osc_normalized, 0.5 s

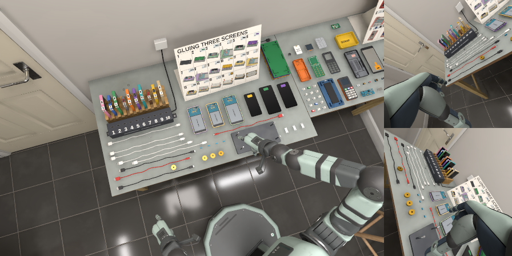R 473 -249 199, 0 0 -100, 100 0 0, 61, tips 13 -11 103, 13 89 104, 5 37 63, -9 34 56. L 460 214 220, 0 0 -100, -100 0 0, 61, tips 13 11 103, 13 -89 104, 5 -37 63, -9 -34 56. Base. Camera 487 83 1253, 18 -19 -96, -67 -75 2

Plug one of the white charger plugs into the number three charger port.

[-0.004, -0.009, 0.000, 0.000, 0.000, 0.000, -0.50, 0.000, 0.000, 0.000, 0.000, 0.000, 0.000, 0.000, 0.000, 0.000, 0.000, 0.000, 0.000, -0.004, -0.010, 0.004, 0.004, 0.001, 0.000, -0.50, 0.000, 0.000, 0.000, 0.000, 0.000, 0.000, 0.000, 0.000, 0.000, 0.000, 0.000, 0.000, 0.098, 0.146, -0.050]
